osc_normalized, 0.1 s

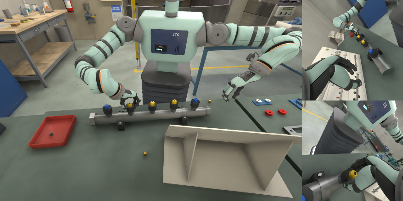R 443 -124 109, 1 0 -100, -73 68 -1, 29, tips 12 18 104, 20 61 105, 5 60 105. L 396 278 189, 0 0 -100, -50 87 0, 25, tips 13 -21 105, 20 -58 106, 6 -58 106. Base. Camera 860 45 528, -75 -13 -65, -18 98 0

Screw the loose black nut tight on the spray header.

[-0.005, -0.006, -0.001, 0.002, 0.002, -0.336, 0.65, -0.001, 0.007, -0.006, -0.002, -0.007, 0.000, 0.000, 0.000, 0.000, 0.000, 0.000, 0.000, 0.000, 0.000, 0.000, 0.39, 0.000, 0.000, 0.000, 0.000, 0.000, 0.000, 0.000, 0.000, 0.000, 0.000, 0.000, 0.000]
